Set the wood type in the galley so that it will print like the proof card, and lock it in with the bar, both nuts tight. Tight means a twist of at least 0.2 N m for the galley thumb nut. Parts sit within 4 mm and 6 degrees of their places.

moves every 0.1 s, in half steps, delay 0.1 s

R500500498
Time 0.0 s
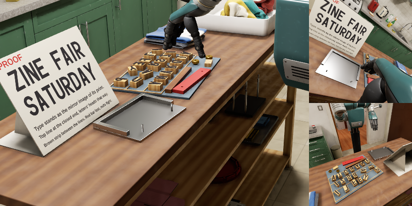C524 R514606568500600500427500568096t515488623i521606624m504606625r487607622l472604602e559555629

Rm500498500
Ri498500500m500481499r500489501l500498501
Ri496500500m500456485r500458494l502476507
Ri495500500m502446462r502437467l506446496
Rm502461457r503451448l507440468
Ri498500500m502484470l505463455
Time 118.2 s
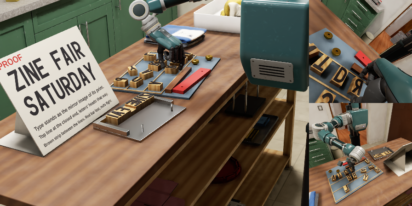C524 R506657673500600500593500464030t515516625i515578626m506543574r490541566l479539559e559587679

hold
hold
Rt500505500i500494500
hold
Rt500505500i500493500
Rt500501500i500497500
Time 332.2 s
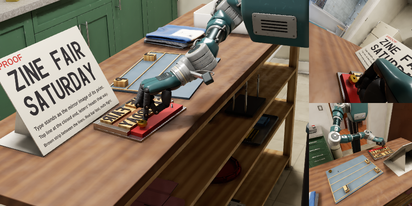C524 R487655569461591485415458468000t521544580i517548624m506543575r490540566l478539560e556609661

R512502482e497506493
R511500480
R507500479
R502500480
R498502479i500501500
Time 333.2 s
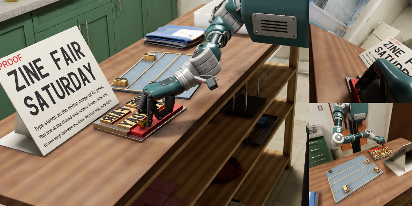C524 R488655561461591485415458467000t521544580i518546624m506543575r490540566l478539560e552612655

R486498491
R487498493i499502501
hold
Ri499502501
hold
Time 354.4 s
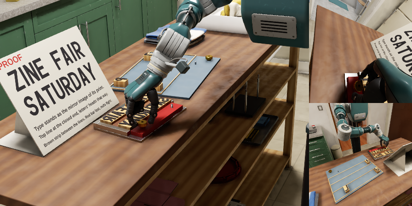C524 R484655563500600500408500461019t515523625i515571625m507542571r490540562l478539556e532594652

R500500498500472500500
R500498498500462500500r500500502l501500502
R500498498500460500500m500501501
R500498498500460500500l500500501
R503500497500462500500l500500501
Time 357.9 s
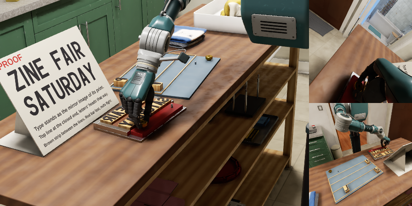C524 R484655563500600500442500419010t515529624i515562625m506544567r491540559l479540553e528580655

R502500498500538500500t504527490m500500497r500501498l500501498
R502500498502538500500
R501500496502538500500
R501500496500540500500m500501499r499501499l500501499
R501498496500540500500
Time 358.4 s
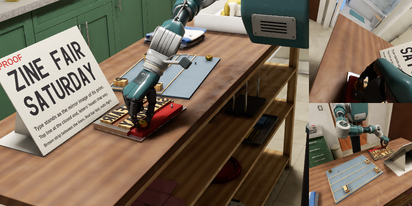C524 R484655563500600500418500442009t515529624i515563625m506544563r490541557l479541551e532591654

R500498498500536500500e501526484
R503498497502524500500i505473488r500502499
hold
hold
hold
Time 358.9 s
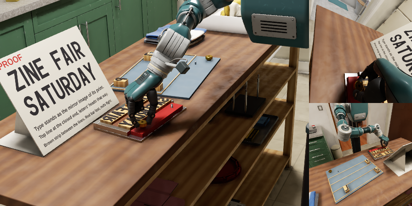C524 R484655563500600500408500461010t515529624i516563625m506545563r490543555l478542551e532595652

Rt502514496i502486495
Rt500499500i499500500
Ri500501500
Rt500498500i500501500
R500500498t500498500i500501500
Rt500497500i500501500
Rt501497500i500504500m500499504r500498504l500499503
Rm500499506
Ri499502500m500500506r500498507l501498506
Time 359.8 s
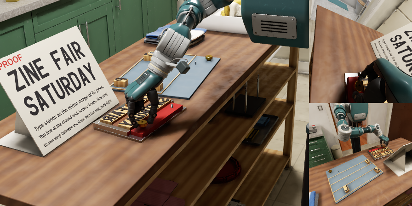C524 R484655563500600500408500461017t515524624i516568626m506544565r490542558l478541552e532595652

Rm500500506r500500504l500499503
R500500498500492500500m500500502r500500504
R500500498500478500500m500500502l500500502
R500500500500466500500m500500502r500500502
R500500498500462500500m500499503r500500502
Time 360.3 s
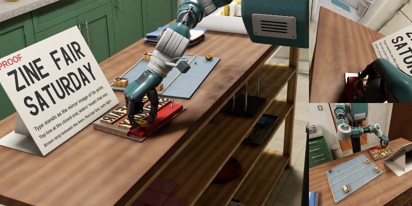C524 R484655563500600500412500452018t515524624i515570626m506544571r490541564l478540557e532592653

R500498498500460500500m500500502l501500502
R501498496500460500500m500500502r500499501e486452507
R501500496500462500500
R501500496500462500500l500499501
R503500497500462498500
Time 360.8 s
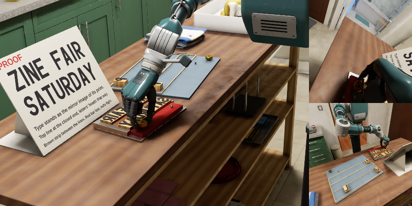C524 R484655563500600500433500426018t515524624i515570626m506543574r490540566l479540559e529581655

R502500498500460498500
R500502498500460500500
R500500498500462500500
R500500498500462500500e490486492
R503500497500462500500
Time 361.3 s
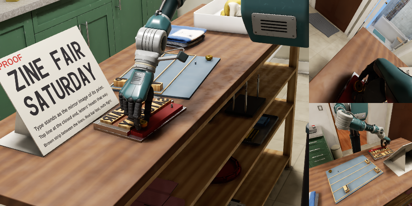C524 R484655564500600500461500408018t515524624i515570626m506543574r490540566l479539560e524570652

R505500497500462500500
R503498497500460500500
R503500497500468500500
hold
R503500497500496500500
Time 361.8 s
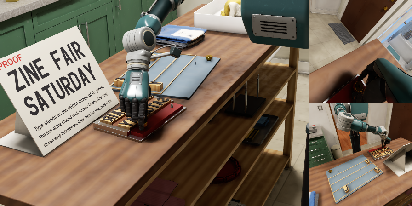C524 R484655563500600500491500400018t515524624i515570626m506543574r490540566l479539560e524576651

hold
Rt500504500i500493499
hold
Rt500504500i500494500
Rt500499500i501496500
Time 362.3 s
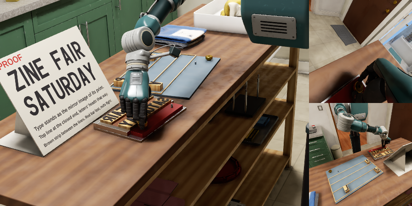C524 R484655563500600500491500400013t515526624i515564625m507543574r490540566l479539560e524576651

Rt500505499i501496499l500500499
R500500498t501516496i502486495m500500497r500501498l500501498
Rt503526491i504478490r500500497l501500497
Rt503528490i505476489m500500497r500500497l501501497
R500500498500508500500t503528490i504475489m500500497r500500497
R500500498500522500500m500500497r500500497l501500498
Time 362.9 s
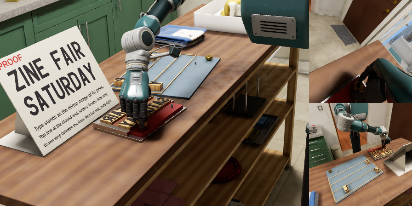C524 R484655563500600500489500401010t515528624i515562624m507544571r490540562l479540556e524576651

R500500498500534500500m500500497r500500497l500500498
R500500498500538500500m500500497r500500497l500500498e505488507
R500500498500538500500e508502510
R500500498500538500500t505527490m500500497r500501497l500501498
R500498498500540500500
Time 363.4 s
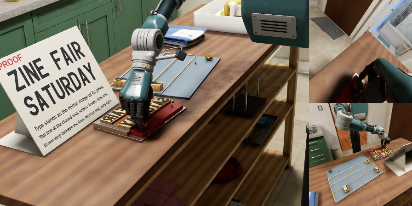C524 R484655563500600499460500408009t513529624i518562625m507544566r490540558l479540553e525574653

R500498498500540500500t507527490m500500497l500501498
R500498498500540500500
R500498498502538500500m500501498r500501499l500501499
R502498498502540500500
R502498498500540500500
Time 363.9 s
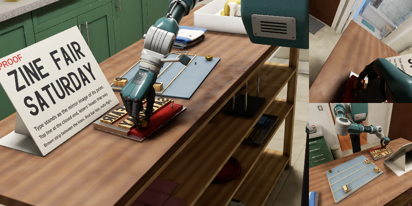C524 R484655564500600500431500427010t515529624i518562625m507544563r490542556l478542551e530584655

R502498498500540500500t506527490i502474489r499502499
R502498498500538500500
R503498497502538500500
R503498497500538500500e502528482
R503498497500530500500t502526491
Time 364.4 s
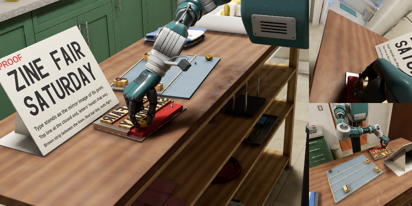C524 R484655564500600499411500454009t518529624i515563625m507545562r490543556l478542551e533594653

R503498497500516500500
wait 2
Rt501519493i504479492
Rt500507498i501493498
Rt500499500i500501500
Rt500499500
Rt500498500i500501500
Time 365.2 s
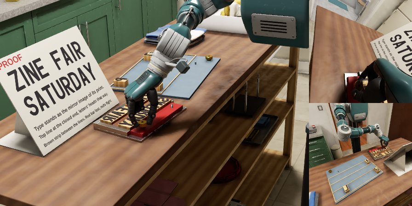C524 R484655563500600499408499461012t518528624i515565625m507545562r490543556l478542551e533596652

Rt500498500i500501500
Rt500496500i500503500m500500502r500499501l500499501
Rt499497500i500504500m500499506r500499502l500500503
Rt498498500i500502500r500498506l500499504
Ri500501500m500500506r500499504
R500500498502498500500m500500503r501497504l501498505
